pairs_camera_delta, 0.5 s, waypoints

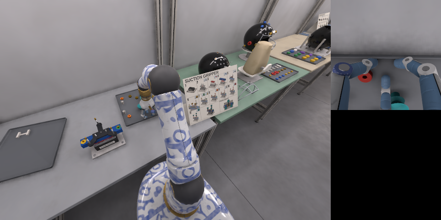R -116 30 845, 0 68 73, -100 -3 3, 34, tips 0 -25 146, 21 14 146, -22 12 146. Base. Head -30 47. Camera 657, 0 -68 -73

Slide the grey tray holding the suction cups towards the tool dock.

position x=+24 y=+25 z=-23 rotation rx=+0.1 ry=-0.3 rz=-0.9 grip=+2 thumb thumb_x=+0 thumb_y=+0 thumb_z=+0 index index_x=+3 index_y=-2 index_z=+1 middle middle_x=+0 middle_y=+0 middle_z=+0
